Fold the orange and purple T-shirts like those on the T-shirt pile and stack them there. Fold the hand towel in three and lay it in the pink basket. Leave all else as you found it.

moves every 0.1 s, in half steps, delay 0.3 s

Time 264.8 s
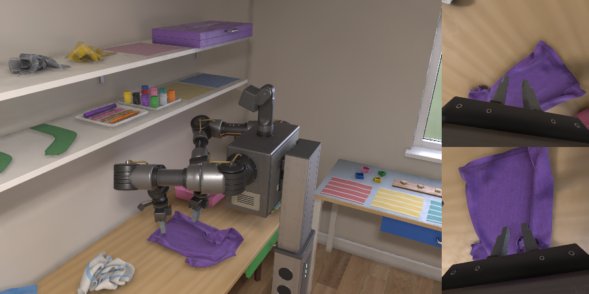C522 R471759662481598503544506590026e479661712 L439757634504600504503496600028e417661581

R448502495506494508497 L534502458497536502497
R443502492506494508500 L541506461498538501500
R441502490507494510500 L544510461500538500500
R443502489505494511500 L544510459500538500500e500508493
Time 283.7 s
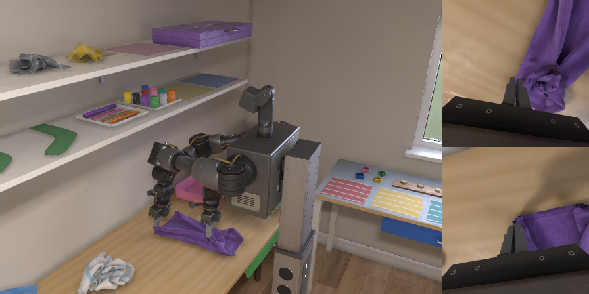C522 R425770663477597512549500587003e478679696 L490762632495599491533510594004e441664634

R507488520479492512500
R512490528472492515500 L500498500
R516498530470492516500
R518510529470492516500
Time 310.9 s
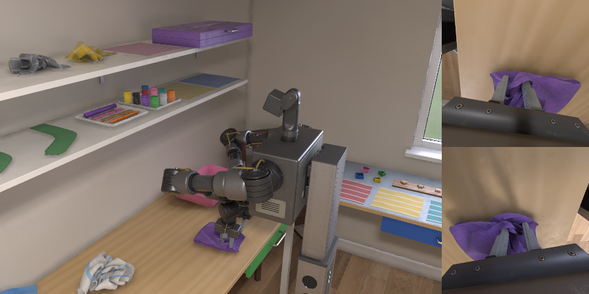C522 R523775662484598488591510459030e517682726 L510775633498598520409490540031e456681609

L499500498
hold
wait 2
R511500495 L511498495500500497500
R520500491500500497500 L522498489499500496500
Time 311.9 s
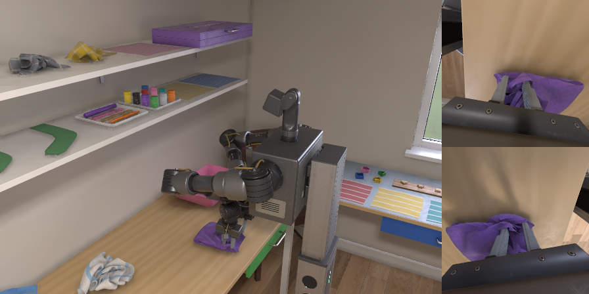C522 R526775660485598488591508459030e516683723 L514774631500598519409492540031e457682610

R519478492497500495500 L519478492499500496500
R510462493498500494504 L509462496499500496504
R496444498498500494500 L498444501497502495500
R487436502497500492500 L487438506495500493500e478430493
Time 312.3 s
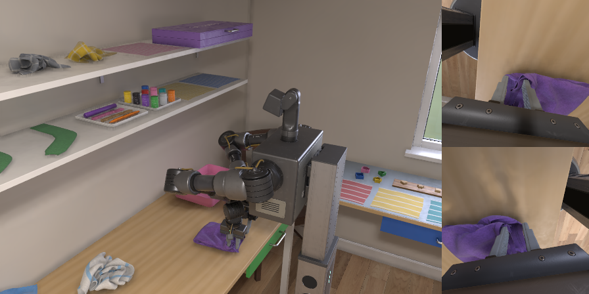C522 R531773658489598486591505459030e514683722 L518772629503598518409495540031e459682612

R486456505 L489458505497500495500e483448493
L495484503
hold
hold
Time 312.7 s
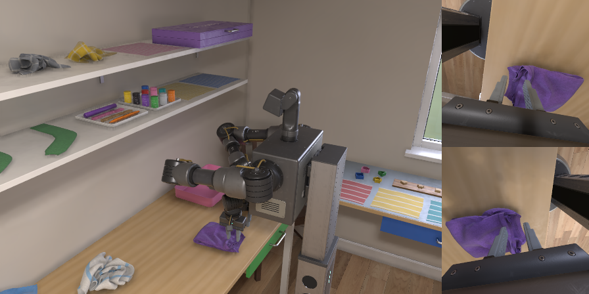C522 R530762658493598484591500459034e512671722 L517762630507598516409499541035e456671612

hold
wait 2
R486498508499500498505 L486494508500500497504
R470496516e516482530 L467490516
R451492528498500497500 L446488524498500497500
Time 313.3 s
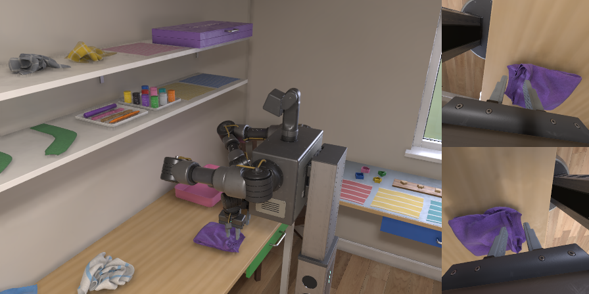C522 R530762659493598484591500459034e512671723 L517762630507598516409500541035e456670612

R442490532 L435488526497500495500
R433490533497500495500 L430490533
R434492532498500494503 L430496533499500496504
R433496530498500494500 L432504531498500494500
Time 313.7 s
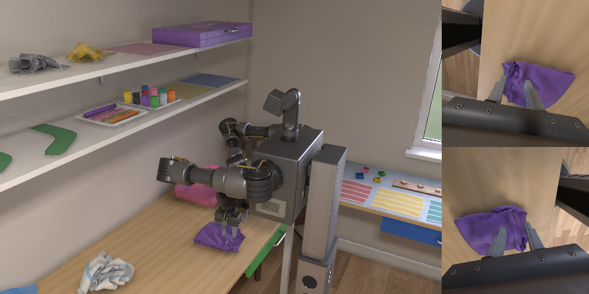C522 R523761662495598483591498459039e517667731 L510760633509598515409502541039e449667603

R432502529e507484510 L430508530e486494466
R430510530498500497500 L432514531499500496500e491496477
R432516531498500497500 L432516529499500496500
R437526532498500497500 L435524526499500496500
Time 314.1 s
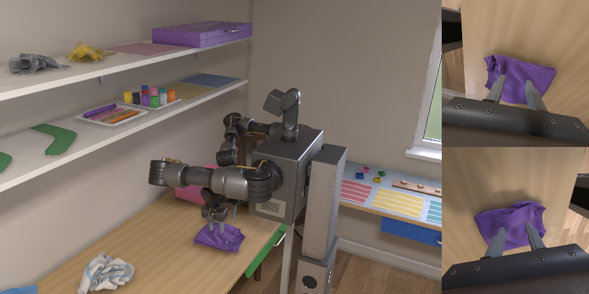C522 R509760669499598482591494459042e520663735 L495759640513598513409506541043e445665593

R442534529499500496505 L442532522498500497504
R455536522 L456536517
R467530516499500498500 L469532512499500498500
R484518509 L485518506500500500497
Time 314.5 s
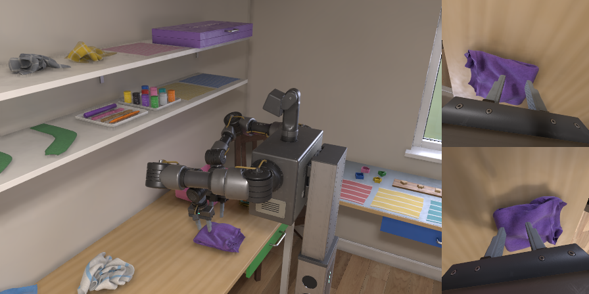C522 R495764675501598480591491460042e520665735 L482763646516598512409509541043e444667590

R495506503500500500497 L496506501
hold
R502500499 L500500500
hold
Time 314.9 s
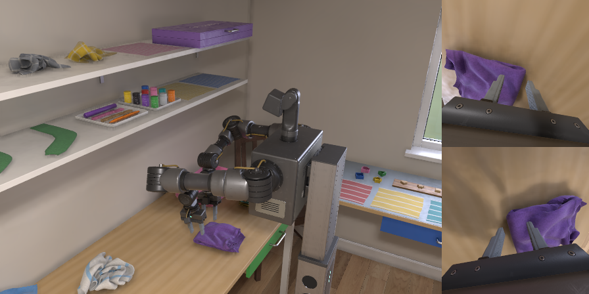C522 R489769678503598480591489460047e519668734 L476769648517598511409511541047e445670591

hold
hold
hold
R502506499 L500506500
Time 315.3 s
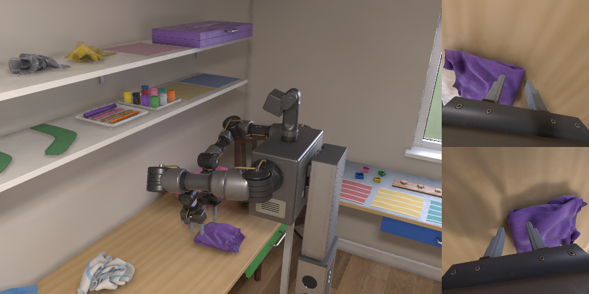C522 R490769678503598480591489460044e519668734 L476769648517598512409511541044e445670591

R502516499 L501514502
R500526500 L500524503
R498530501 L499530506
R498532501 L498534504
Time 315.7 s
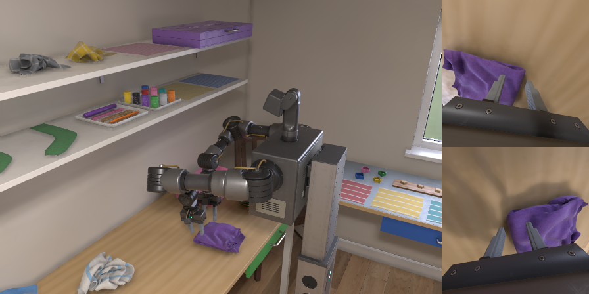C522 R490770678503598480591489460044e519669733 L476770648517598512409511541044e445671591

R500532500 L498532504
R502528499e498516494 L497528502e506514505
R502520499e498510494 L498520501
Re498502497 L498510501
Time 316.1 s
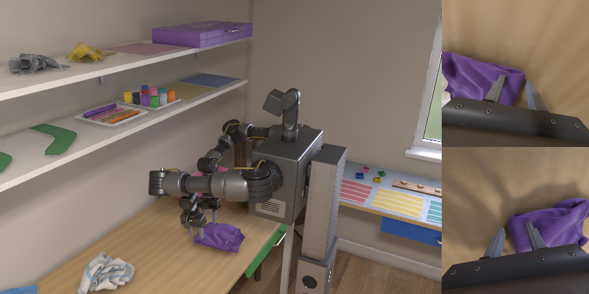C522 R490777678503598480591489460044e519674732 L476777649517598511409511541044e446676592

R500504500
hold
hold
hold
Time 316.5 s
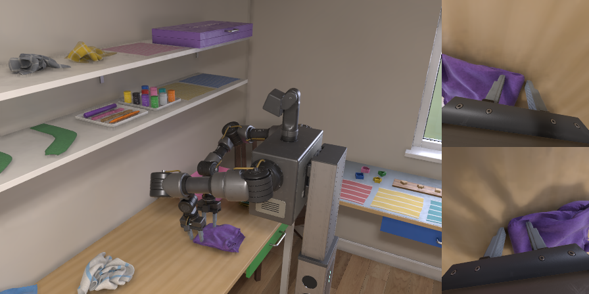C522 R490780678503598480591489460044e519675731 L475779649517598512409511541044e447677593

hold
R502502499 L502504499
R502506499 L502506499
R500506497 L500506500
R499506498 L501506502
R500506500 L501506502
R502506499500500500493 L502506499500500500493
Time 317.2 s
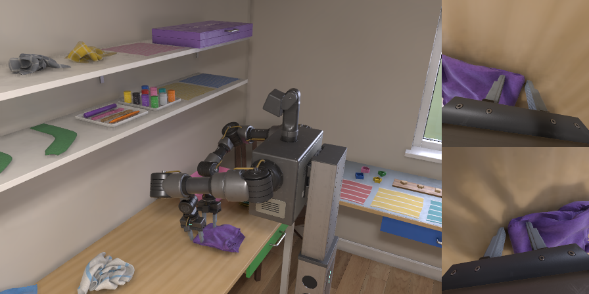C522 R490781678503598480591489460044e519676731 L476780649517598512409511541044e447678593

R503504498 L503502498
R503502498500500500485 L506502498500500500486
R504502499 L504502499
R504504499501500502492 L504504499500500500492
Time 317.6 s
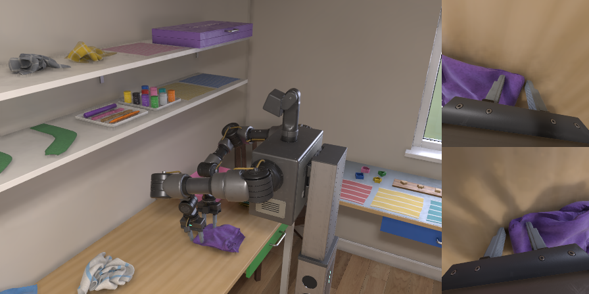C522 R490781678503598480591489460037e519677731 L476781649517598511409511541037e447678593

R504504499 L504504499
R504504499500500500492 L503504498500498500492
R504506499 L505504497
R504506499500500500494 L505506497500500500494
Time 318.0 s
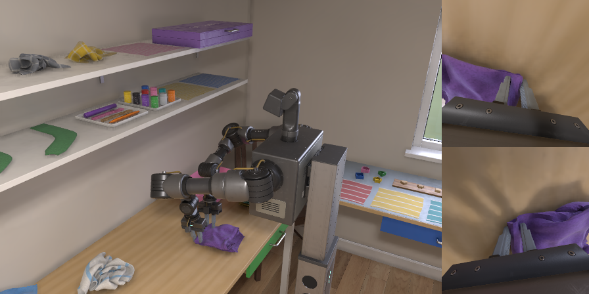C522 R491781677503598480591489460021e519677731 L477781649517598511409511541022e447678593

R506506498 L506506498
R506506498501500502495 L506506498500500500495
R506506498500500500495 L506504498500500500495
R506506501 L505506497
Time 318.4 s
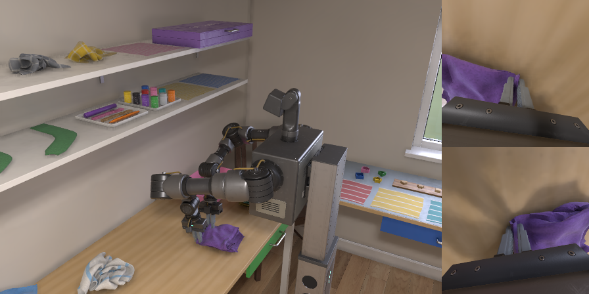C522 R492781677503598479591489460010e519677731 L478781648517598512409511541010e447679593

L503506498
hold
R503506500
hold
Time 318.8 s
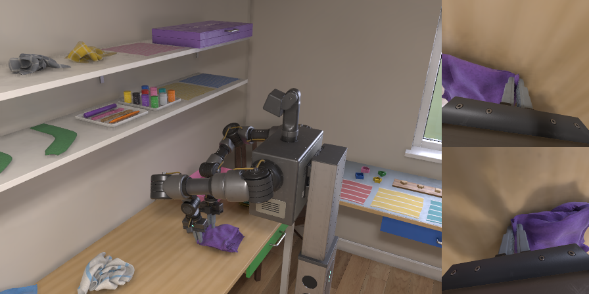C522 R492781676502598479591489460007e520677732 L478781648517598512409510541007e447679593

R503506500502500499500
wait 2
R506494501502500503500 L505492497500500503500
R508480501505500507500 L507478495502500506500
R510464503505500511500 L509464496505500511500
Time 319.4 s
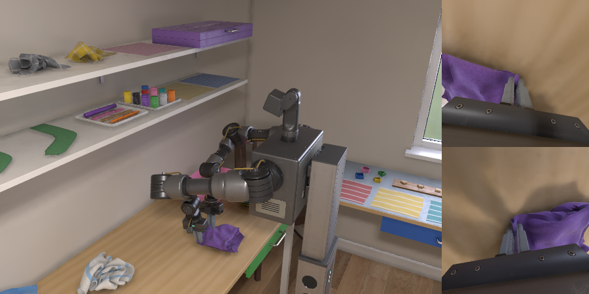C522 R492781676502598480591489460007e519677732 L479781648517598512409510541007e447679593

R507454503506500515500 L511454495507500517500
R507452500508500519500 L513450494509500520500
R508454497511500522500 L513450491511500522500
R505456497510500525500 L510452493510500525500
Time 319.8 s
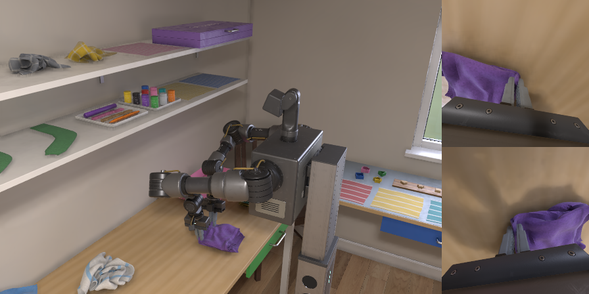C522 R494775677495598483591497460007e521673735 L480774647509598515409503541007e446675592

R503456498510500525500e492468496 L507454495510500525500e509458530
R506454498512500524500 L503456498510500525500
R506452498513500525500 L502456499510500525500
R500454497511500526500 L500456500510500525500
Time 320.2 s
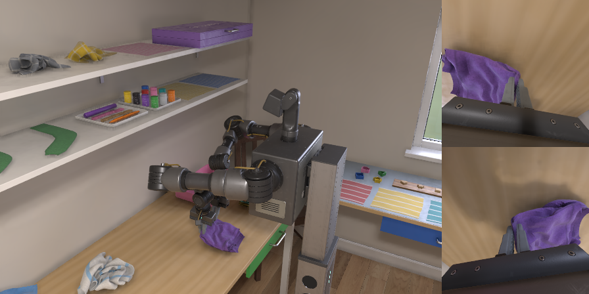C522 R495765676479597490590515460007e521667736 L482764646493597523410484540007e446667595

R496458501510500525500 L497458500510500525500
R495462506512502524500 L496460501509500526500
R497464507512502524500 L497462502510500525500e548450581
R496468505509500520500 L498468504508500521500e554448577
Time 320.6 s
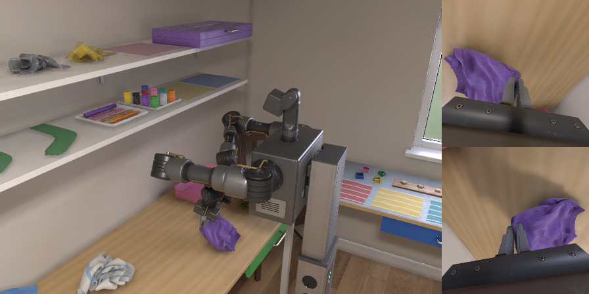C522 R495756676462593497586534462007e517660732 L482755646477593530414466538007e450660604

R496474501507500517500 L498476501506500515500e548456561
R497486500 L498488501504500509500e532476538
R499494498502500503500 Le514492517
hold
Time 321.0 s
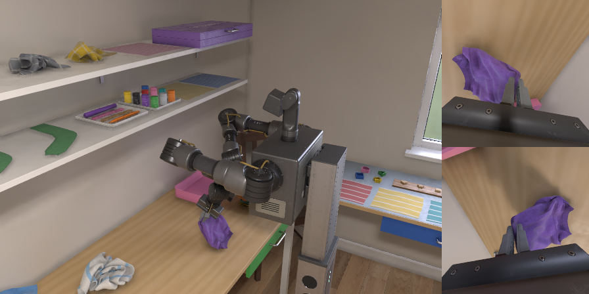C522 R495749677449586503580548464007e512655724 L482749647464586535420452536007e459650618

hold
hold
R501496502 L502496499
R500486500e499484498 L500484497e501486502
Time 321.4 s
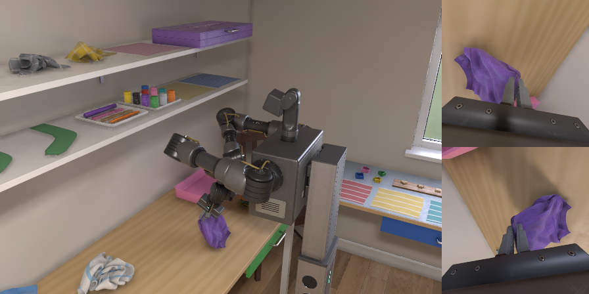C522 R494748676448585504579550465007e511654722 L481748647463585536421450535007e461649620

R500470500e498466497 L499468498e501468502
R500452500e498452497 L500452500e501454502
R500446500e498448497 L502448499e501448502
R500446500e498446497 L500446500e501448502
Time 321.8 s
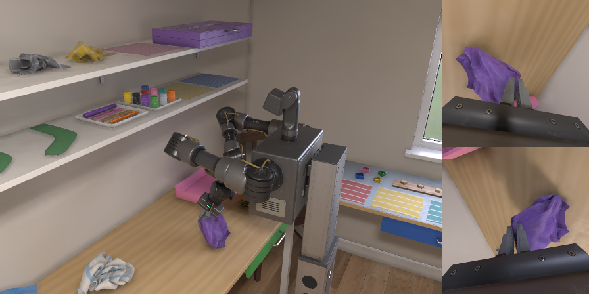C522 R494745677448585504579550465007e510651722 L481745647463585536421450535007e461646620

R500452500e499452498 L500452500e501452502
R500456500e499456498 L500456500e501456502
R500462500e500462500 L500462500e501460502
R501470502e501472502 L500470500e498470501
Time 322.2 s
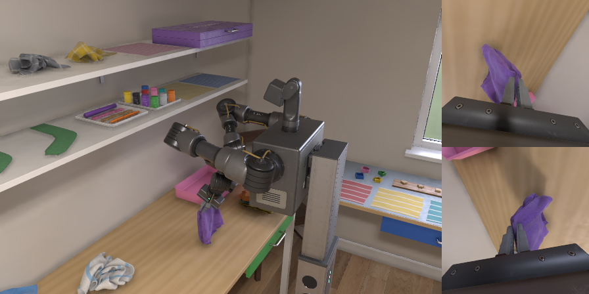C522 R494734676448585504579550465007e510640721 L482734647463585536421450535007e461635620

R501484502e501486502 L499484498e498486501
Re500498500 Le500494503
hold
hold
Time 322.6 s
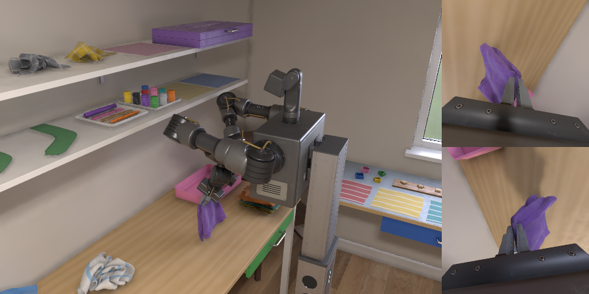C522 R494728677448585504579550465007e511634722 L482728647463585536421450535007e461629620

hold
hold
hold
hold
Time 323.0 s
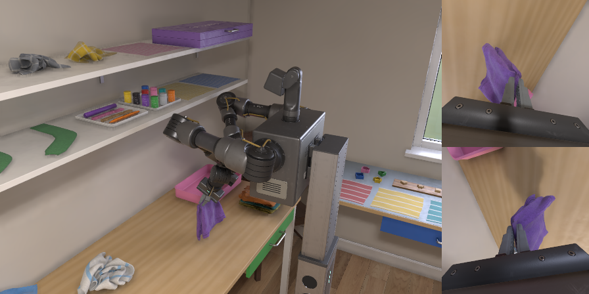C522 R494729677448586504579550465007e511634722 L481728647463585536421450535007e461629620

hold
hold
hold
hold
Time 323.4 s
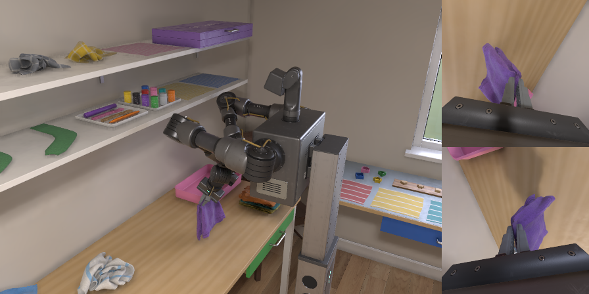C522 R494729677448585504579550465007e511634722 L481728647463585536421450535007e461629620

hold
R500500500 B497500500
B487500500
B472500501
B458500501
B449500500
L513494494 B446500500
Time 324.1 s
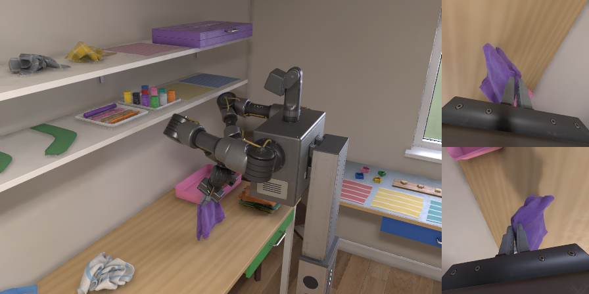C522 R496729675449586504580549465007e516634719 L483729646463586536420451535007e466629617

B448500500
B458500501
B473500500
hold
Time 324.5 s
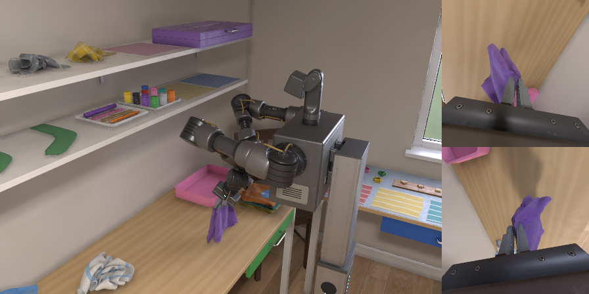C522 R517728665448585504579550465007e535634709 L505728635462585537421450535007e485629607

hold
B500500500
R498498501 L498498501
R505482497e500486500 L506482498e500486500
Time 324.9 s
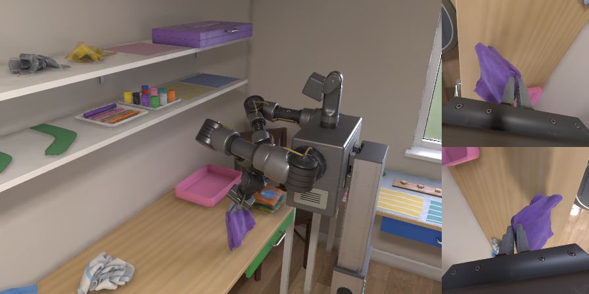C522 R526728660448585504579550465007e541634706 L513728630462585537421450535007e492629604

R505466497e497470500 L505466497e501470502
R500452500e500454500 L500452500e500452500
R498448501e499444498 L497446500e503444500
R498442501e499440498 L498442501e503440500
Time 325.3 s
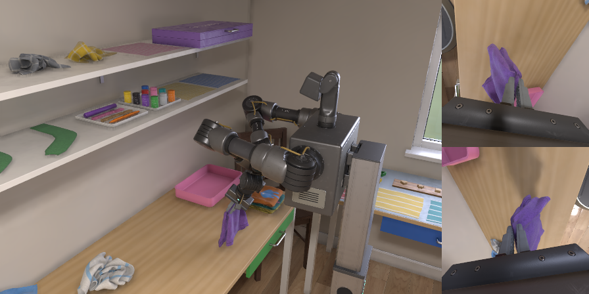C522 R525725660448585504579550465007e541631706 L513725631462585536421450535007e492626604

R503446500e499446498 L502448499e501448502
R503450500e499450498 L502450499e500452500
R502460499e500462500 L502460499e500462500
R500476500e501478502 L500476500e500474500
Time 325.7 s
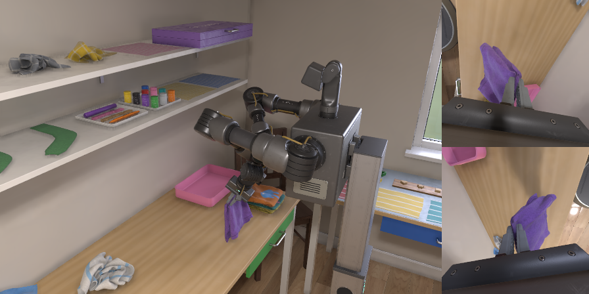C522 R525715661448586504579549465007e541619706 L512715631463585536421450535007e492614604

Le501490502
hold
hold
hold
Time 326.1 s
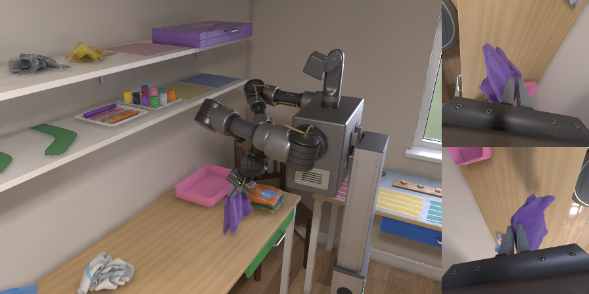C522 R525709660448586504579550465007e541614706 L513708631463585536421450535007e492609604

hold
hold
B500500495
B500500485
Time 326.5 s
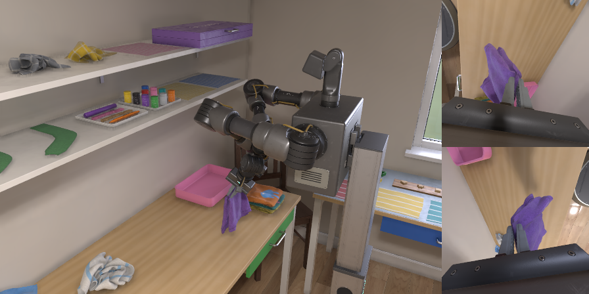C522 R525709660448585504579550465007e541614706 L513708631463585536421450535007e492609604

B500500472
B500500461
B500500450
R502500503 L502498503 B500500440
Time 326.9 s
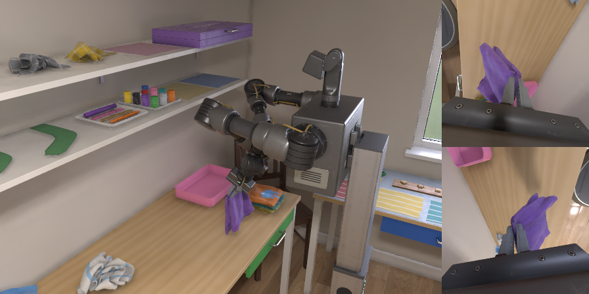C522 R527709662449586505578550463007e546614708 L513708633464585538422450537007e492609609

R502500503 B500500433
B500500427
B500500423
L503500500 B500500421
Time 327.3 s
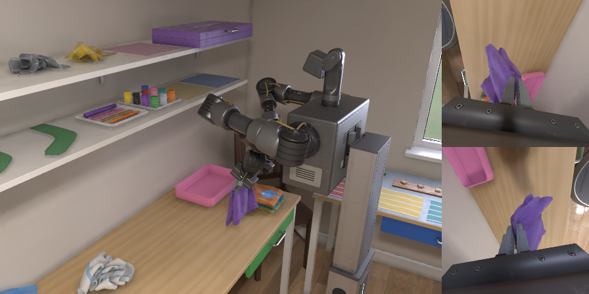C522 R539709675450586513572550451007e567614718 L521708648470585543428450549007e497609628

B500500422
B500500424
L499498498 B500500429
B500500435
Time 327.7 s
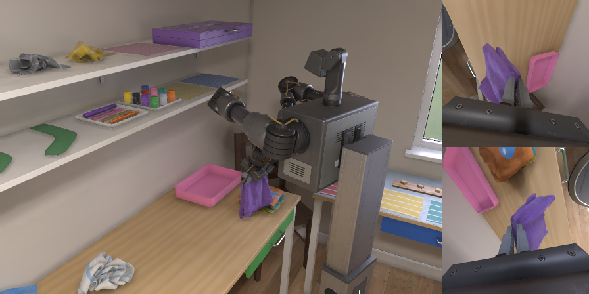C522 R560709689454585524559550436007e597614724 L536708667480585548441450564007e509609654

B500500444
B500500453
B500500465
L496500498 B500500476
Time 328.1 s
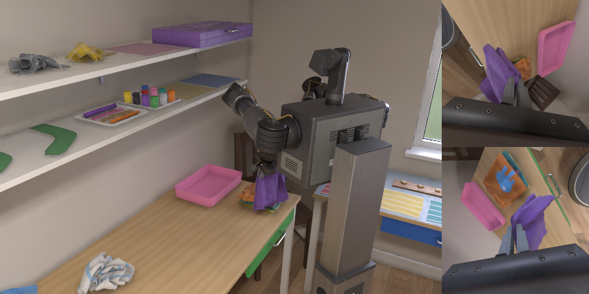C522 R581709697460585533544550425007e622614724 L553708680490585551456450575007e522609672

R497498500 B500500489
R496498498
hold
hold
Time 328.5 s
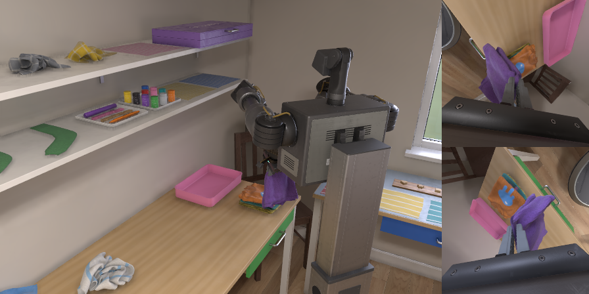C522 R591709699463585537537550421007e632614723 L561708685495585552463450578007e528609678

R500500500
hold
hold
hold
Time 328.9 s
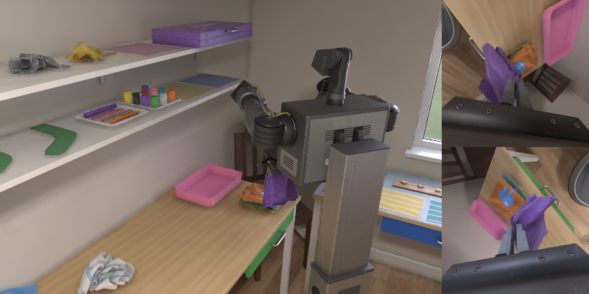C522 R590709699463585537537550422007e632614723 L561708685496585552463450578007e528609678

hold
hold
hold
hold
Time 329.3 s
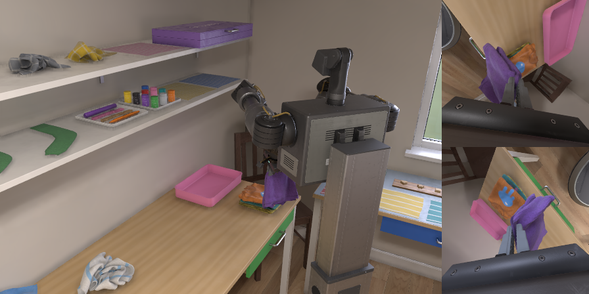C522 R590709699463585537537550422007e632614723 L561708685495585552463450578007e528609678

hold
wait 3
R490502514501496502500 L494500512502496503500
R478502531505492504500 L484498526505492504500
R468502552507488507500 L476498542507488507500
